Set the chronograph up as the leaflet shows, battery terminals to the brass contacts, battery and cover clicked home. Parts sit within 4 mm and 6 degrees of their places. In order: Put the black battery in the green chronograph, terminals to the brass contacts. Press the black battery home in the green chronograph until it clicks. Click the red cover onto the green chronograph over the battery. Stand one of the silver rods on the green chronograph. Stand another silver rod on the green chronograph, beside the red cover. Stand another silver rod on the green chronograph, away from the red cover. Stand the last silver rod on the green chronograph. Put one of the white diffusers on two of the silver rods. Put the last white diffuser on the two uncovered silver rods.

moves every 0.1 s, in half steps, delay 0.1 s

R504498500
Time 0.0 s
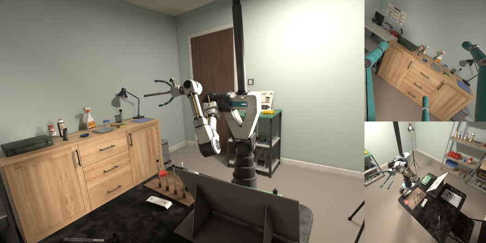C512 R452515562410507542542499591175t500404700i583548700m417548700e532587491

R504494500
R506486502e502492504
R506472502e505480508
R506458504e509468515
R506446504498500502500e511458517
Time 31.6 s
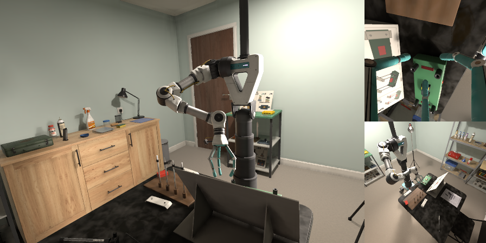C512 R540618471494591460587524543075t500456700i538522700m462522700e472519546

R427508558483548493500
R427506558489548491500
R425504558493550489500
R425504558497550490500e482496595
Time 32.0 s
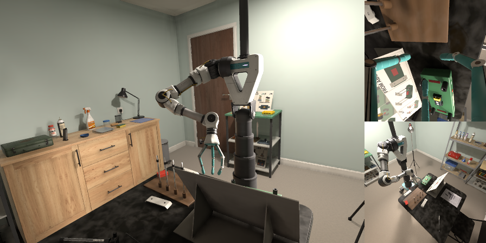C512 R527619480488589455596522516075t500456700i538522700m462522700e469523564

R423506558497550490500e487492589
R421506558497550492500e489490585
R421504556497550492500e491488586
R421502556495550492500e493484584
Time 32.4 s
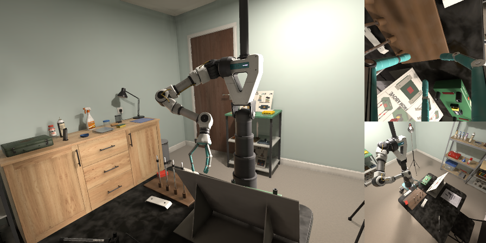C512 R514620490481589458598516489075t500456700i538522700m462522700e467522577

R420502554497550492500e496482580
R420504550497550490500e496478574
R420504546503550488500
R420504544507548485500
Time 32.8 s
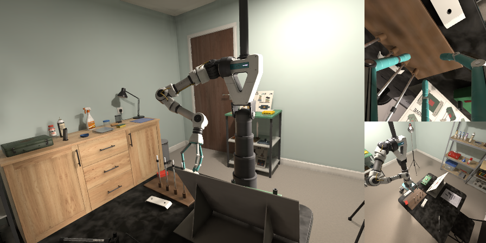C512 R501621498475590463592511463075t500456700i538522700m462522700e467519589

R423502540512546481500
R425504538514544479500
R427502536516542477500
R429502535518542475500
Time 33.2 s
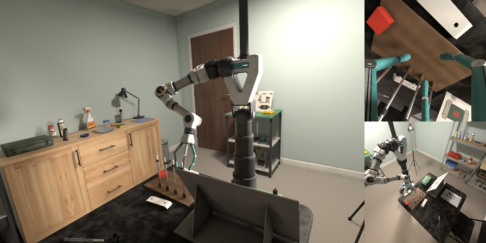C512 R488622506477594475581504442075t500456700i538522700m462522700e466514595

R431500535518542475500
R429500535518542475500
R429500537518542475500e491460513
R423502540518540473500
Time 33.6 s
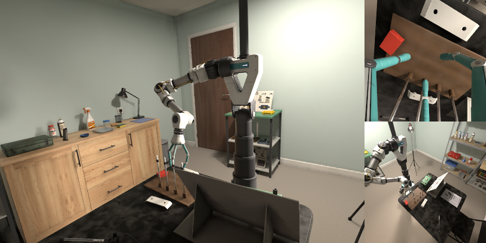C512 R477623512487598489566500425075t500456700i538522700m462522700e464508597

R421500540516534475500
R421500540514528477500
R427500538511520483500
R437500533509512489500
